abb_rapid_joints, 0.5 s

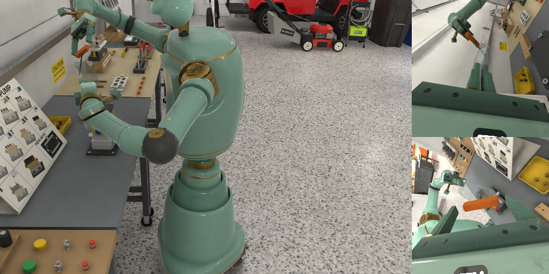R joints 107 62 -69 108 -75 83 -6, 458 -162 1195, 10 77 -63, 58 -56 -59, 101. L joints 77 61 -77 122 -2 26 -23, 443 59 1119, 15 -98 11, 2 -11 -99, 5. Torso joints 289. Base. Camera 342 1269 1567, -24 -84 -49, -97 25 4
T_ROB_R: MoveAbsJ [106.8,61.6,-69.3,108.2,-74.8,83.2,-5.6], vmax, fine, tool0;
T_ROB_R: g_MoveTo 101.4;
T_ROB_L: MoveAbsJ [76.7,60.5,-77.3,122.0,-2.0,25.8,-23.2], vmax, fine, tool0;
T_ROB_L: g_MoveTo 4.7;
Set_torso [288.6];
Set_base [0.0,0.0,0.0];

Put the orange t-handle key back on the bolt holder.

T_ROB_R: MoveAbsJ [105.5,61.3,-69.3,110.1,-75.4,79.9,-3.4], vmax, fine, tool0;
T_ROB_L: MoveAbsJ [76.2,60.5,-76.9,122.0,-1.7,25.9,-23.6], vmax, fine, tool0;
T_ROB_L: g_MoveTo 0.0;
Set_base [0.2,0.0,0.0];
